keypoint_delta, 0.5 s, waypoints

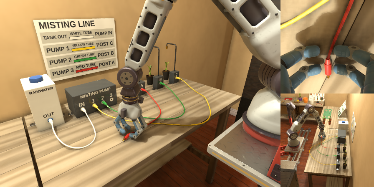R -51 436 549, -5 100 -1, 86 4 -51, 21, tips 19 -19 131, 18 19 130, -18 18 131, -18 -19 131. Base. Camera 443, -1 42 91, 100 2 0

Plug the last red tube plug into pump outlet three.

R500506500505500497494500503t500504499i500496500m500496500r500505500 B500499500
